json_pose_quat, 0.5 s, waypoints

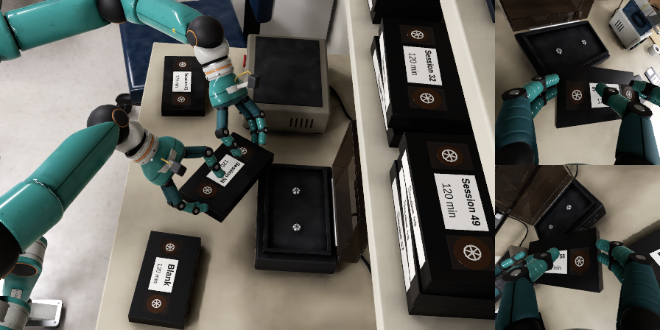R 621 -74 144, 72 0 -70, -44 -77 -46, 56, tips 0 -36 145, 12 35 146, -12 38 147. L 691 44 140, 41 -60 -69, -57 -76 32, 56, tips 0 36 145, 12 -35 146, -12 -38 146. Camera 671 -749 1081, 2 62 -79, 100 4 5
{"right": {"position": [0.621, -0.074, 0.144], "rotation": [0.133, -0.866, 0.312, -0.367], "gripper": 0.056, "thumb": [0.000, -0.036, 0.145], "index": [0.012, 0.035, 0.146], "middle": [-0.012, 0.038, 0.147]}, "left": {"position": [0.691, 0.044, 0.140], "rotation": [0.257, 0.888, -0.237, 0.298], "gripper": 0.056, "thumb": [0.000, 0.036, 0.145], "index": [0.012, -0.035, 0.146], "middle": [-0.012, -0.038, 0.146]}}

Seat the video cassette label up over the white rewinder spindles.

{"right": {"position": [0.712, -0.101, 0.144], "rotation": [0.203, -0.905, 0.152, -0.342], "gripper": 0.041, "index": [0.012, 0.036, 0.147], "middle": [-0.012, 0.020, 0.144]}, "left": {"position": [0.731, 0.026, 0.140], "rotation": [0.204, 0.915, -0.076, 0.339], "gripper": 0.041, "thumb": [0.000, 0.037, 0.145], "index": [0.012, -0.036, 0.147], "middle": [-0.012, -0.018, 0.143]}}
